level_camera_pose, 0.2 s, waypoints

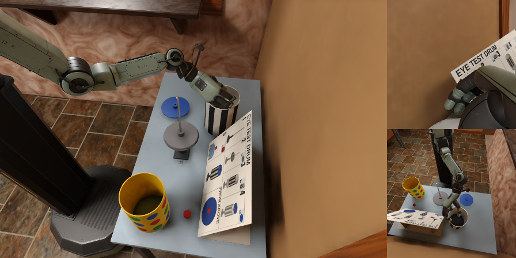R 133 707 704, 68 68 28, 38 0 -93, 48, tips 20 21 149, 30 86 150, 8 90 150, -14 48 80. Camera 1715, -1 80 60, 100 1 0
R533677426568568528538500407048t500500500i500500500m500500500r500500500

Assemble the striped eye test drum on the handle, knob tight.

R534678423568569526535500406035t500509500i500495500m500495500
